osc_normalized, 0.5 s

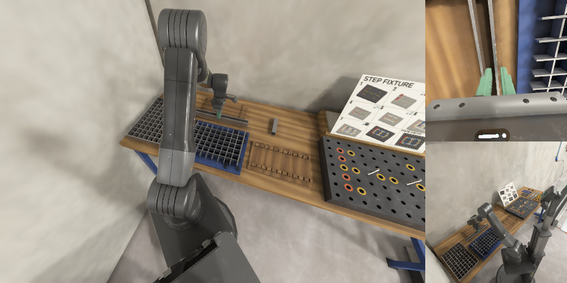R 421 -411 38, -1 0 -100, -65 76 0, 15. Base. Head -32 54. Camera -106 -40 659, 50 -30 -81, -52 -85 0

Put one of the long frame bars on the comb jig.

[0.002, 0.003, -0.114, 0.000, 0.000, 0.000, 0.73, 0.000, 0.000, 0.000, 0.000, 0.000]
